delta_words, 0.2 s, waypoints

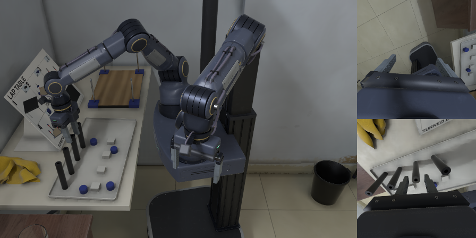R -399 794 985, 10 99 -3, 30 0 95, 42. L 47 650 655, 0 100 0, -89 0 45, 110. Base. Camera 918, 0 59 81, 100 0 0

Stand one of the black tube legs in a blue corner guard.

R down 21 L right 0 B500500500
